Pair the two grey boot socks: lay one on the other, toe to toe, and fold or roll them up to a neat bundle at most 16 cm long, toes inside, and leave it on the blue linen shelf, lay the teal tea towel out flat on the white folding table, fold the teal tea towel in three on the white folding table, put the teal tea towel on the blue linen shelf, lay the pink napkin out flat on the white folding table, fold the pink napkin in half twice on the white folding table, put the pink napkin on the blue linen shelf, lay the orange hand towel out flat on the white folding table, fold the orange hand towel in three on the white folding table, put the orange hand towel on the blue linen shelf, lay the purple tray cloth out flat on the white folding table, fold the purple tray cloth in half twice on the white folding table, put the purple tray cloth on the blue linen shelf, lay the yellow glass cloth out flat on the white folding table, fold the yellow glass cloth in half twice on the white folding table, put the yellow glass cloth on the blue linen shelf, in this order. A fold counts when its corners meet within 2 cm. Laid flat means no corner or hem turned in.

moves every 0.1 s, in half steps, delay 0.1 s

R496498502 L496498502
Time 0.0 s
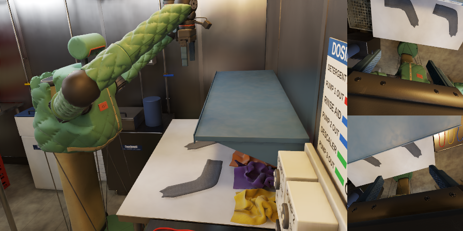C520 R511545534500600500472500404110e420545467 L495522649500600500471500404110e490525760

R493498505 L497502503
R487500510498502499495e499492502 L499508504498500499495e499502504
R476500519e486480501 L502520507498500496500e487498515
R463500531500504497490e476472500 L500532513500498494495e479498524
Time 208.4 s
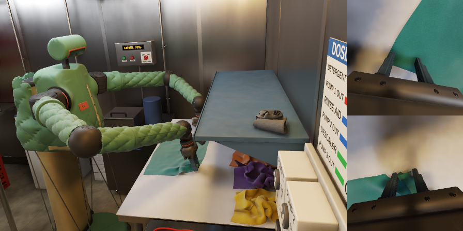C520 R515681559527596492471500404027e410596479 L531681647503598482401500486052e479610772

R496502499498500499494 L500492500
L500492500
hold
R497502497499500502500
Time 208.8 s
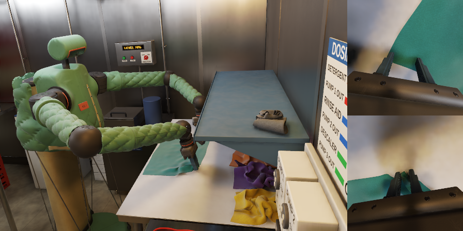C520 R515681559527596492471500404020e410596479 L532680647502598482401500486052e479610772

R498502499499500502492 L498500499
L497502497
R497504497500500500495 L497502497
L497502497
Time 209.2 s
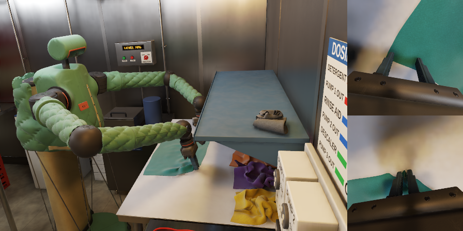C520 R515681559527596492471500404006e411596479 L532681647502598482401500486052e479610772

R497502497500500500495 L497502497
L498502499
hold
hold
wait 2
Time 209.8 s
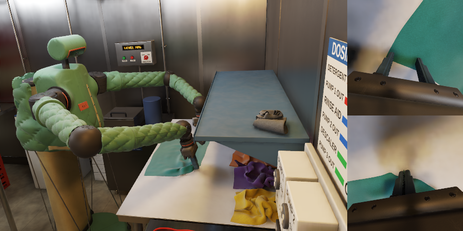C520 R515681559527596492471500404003e410596479 L532681647502598482401500486052e479610772

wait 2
R498496496
R498492493499498502500
R501488490
R502482488499496502500
R502480486 L496504499
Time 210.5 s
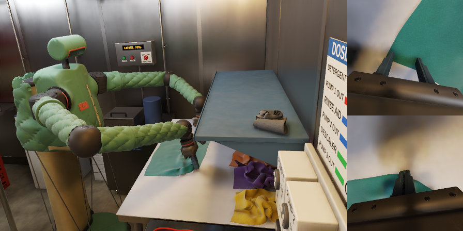C520 R515680558526596492472499404003e410596479 L532681647502598482401500486052e479610772

R502484486498496499500
R503492484
R507498480500496500500
R508500475
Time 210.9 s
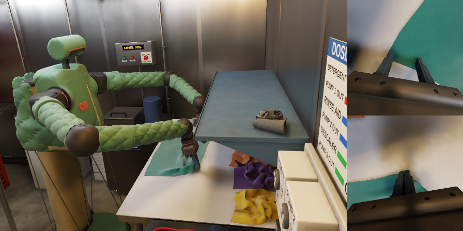C520 R516678555527596492475499403003e409594478 L532681647503598482401500486052e479610772

R509502474500498500500
R509502474
R507502477498498499500
R506502481498498499500
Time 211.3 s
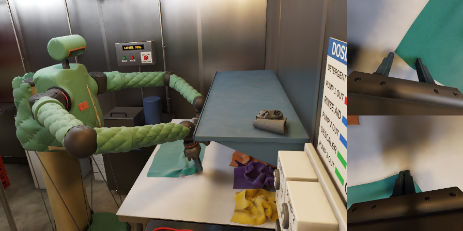C520 R519678550526596493477500403003e407595477 L532681646502598482401500486052e479610772

R503502484
hold
hold
hold
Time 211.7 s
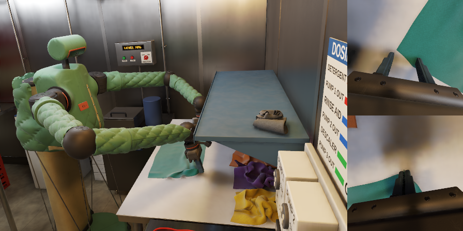C520 R520679548527596494478500403003e407595476 L531681646502598482401499485053e479610771

L499500502
R500498500 L497486500
R500498503 L497468495501498498500
R499498507 L494454492501496498500
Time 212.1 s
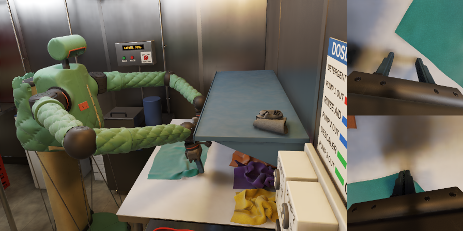C520 R520679548527596493477499403003e407595476 L531680646502598482401500485052e479610772

R499496507 L489450491501494498500
R498496506 L482458490501492498500
L475470486500490500503
L466478479500488500500
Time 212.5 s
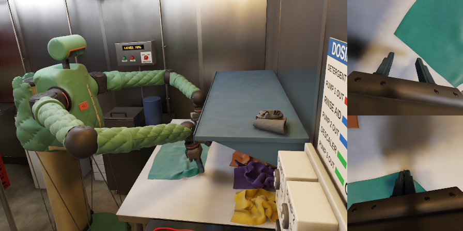C520 R520679549527596493477499403003e408595477 L529671644504598483402500480052e480607771

L461482472500486500496e515496473
L452484461502484501500
L444484455502482501490
L435486450501482498500
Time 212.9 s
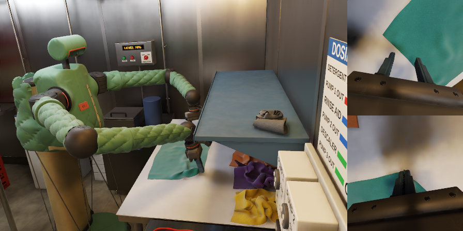C520 R520679549527596493477499403003e408595477 L520667637505599484405500469045e482605768

L430486446501480498500
L428484439502478501500e529500438
L431484436502476501495
L431486436502476501500
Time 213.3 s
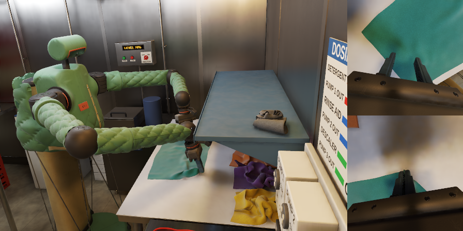C520 R520679549527596493477499403003e408595477 L506665625508599486411501454040e486605760

L428490436502476501500
L428494436500476500500
L428494436500476500495e525506416
L433496437502478501500
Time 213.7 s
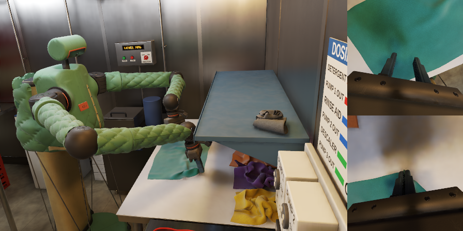C520 R520679549527596493477499403003e408595477 L491664611510599489421501438035e492606745

L443496438502478501500
L451500440502478501500
L457500440500476500500
L458502435500476500500e510512414
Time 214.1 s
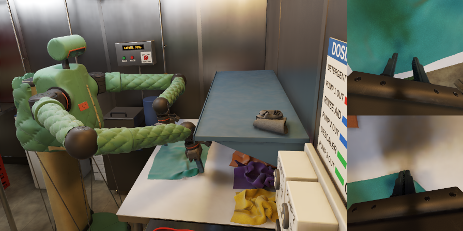C520 R520679549527596493477499403003e408595477 L479663597511599492433502426035e496607727

L456502428500476503497
L454506424500474503500
L454512421502474501500
L457514424500474500500e496520402
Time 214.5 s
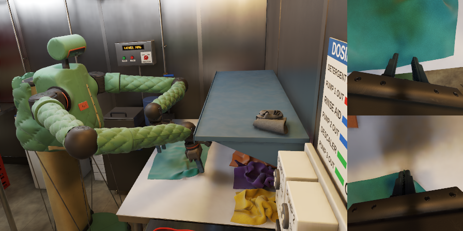C520 R520679549527596493477499403003e408595477 L470665580511599495449501414032e498609707

L462518428499474502500
L465522430499476502500
L468522436500478500503
L474524447500480500500
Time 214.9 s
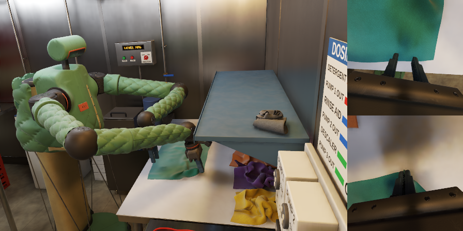C520 R520679549527596493477499403003e408595477 L462670564511599498466502406032e497614687

L481524460499482502500e488522453
L488528474497486500495
L491534482498490499500
L493536489498492499500
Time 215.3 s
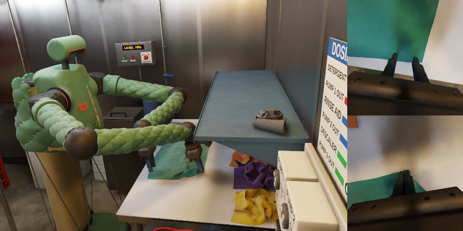C520 R520679549527596493477499403003e408595477 L459677556511599499478501403035e494618676

L495534493500494500500
L497520497
hold
hold
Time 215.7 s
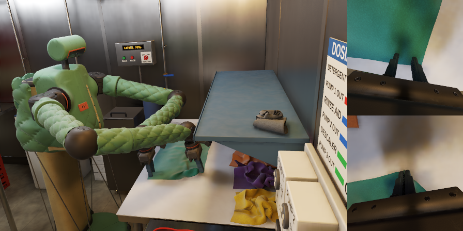C520 R520679549527596493477499403003e408595477 L458681554511599499481501402030e493622673

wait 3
R500496503
R500496506
hold
hold
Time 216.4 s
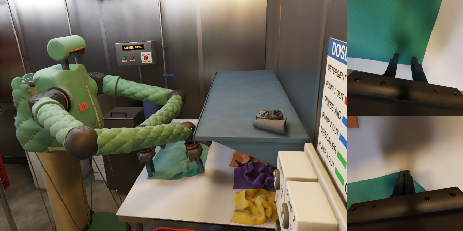C520 R521679549527596493477499403003e408596477 L458681554511599499481501402030e493622673

hold
hold
L497506503
L497504503
L497502503
R499496502
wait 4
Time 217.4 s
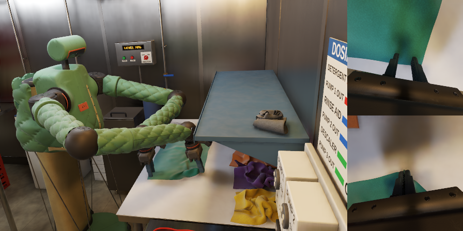C520 R521679549527596493477499403003e408596477 L458681554511599499481501402030e493622673

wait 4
R502498501
R503498500
R506498500
R506496500
R508496499
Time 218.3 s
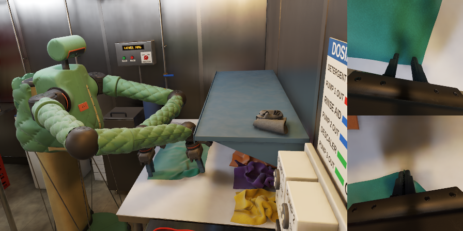C520 R521679549527596493478499403003e409596478 L458681554511599499481501402030e493622673

R510496498498500499500
R510496498
R510498498500498497500
R510498498e511504509
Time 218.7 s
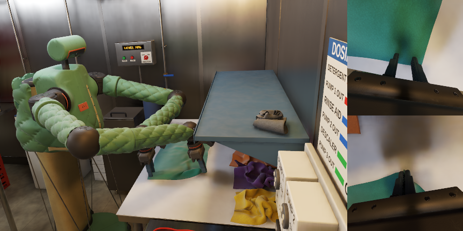C520 R524679548527596493477499403003e410596478 L458681554511599499481501402030e493622673

R510498498500500497500
R510496498
R510500498498500499500
R513496498 L496504505
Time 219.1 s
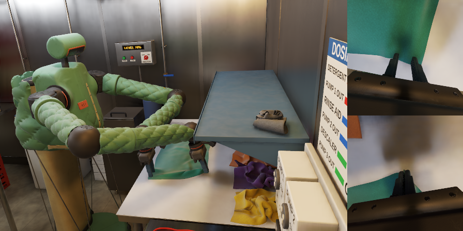C520 R526679547528596493478499402003e410595479 L458681554511599499481501402030e493621673

R511498499500500497500
R496496505 L496502505
hold
R496496505500500500500
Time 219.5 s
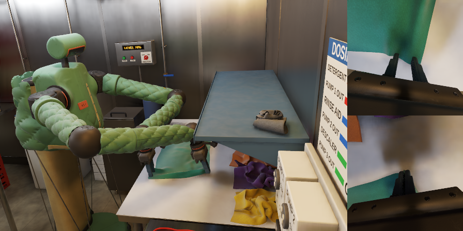C520 R527679547529595493478499402003e410595479 L458681554511599499481501402030e493621674

hold
hold
hold
R497498503498498499500
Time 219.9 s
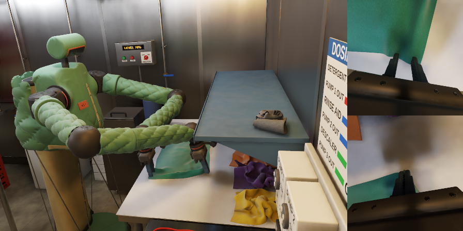C520 R527679547529595493478499402003e410595479 L458681554511599499481501402030e493621674

R496500505500494500500
R492502506502492501500
R490502505500492503500
R492502503500494503500
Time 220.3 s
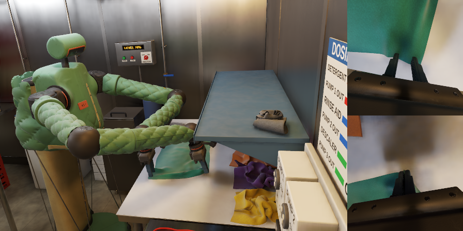C520 R526680547529596494482499402003e410596479 L458681554511599499481501402030e493621674

R495502503502496501514
R496500499500498500509
R497498495500498500528
R498496493
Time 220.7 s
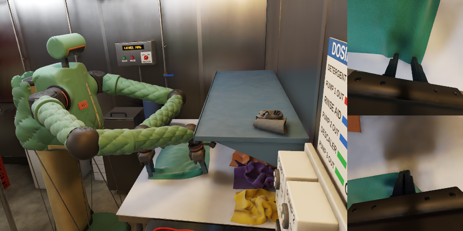C520 R525681547528596495485500401011e409596478 L458681554511599499481501402030e493621674

R497496492500500500530
R497496492
R495496493498500499507
R495496496
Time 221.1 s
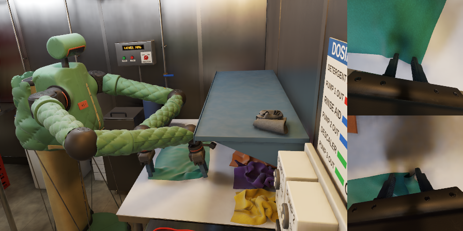C520 R524680545528596496485500401055e408596477 L458681554511599499481501402030e493621674

R497496497
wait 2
R499498502
hold
R497496503500500500503
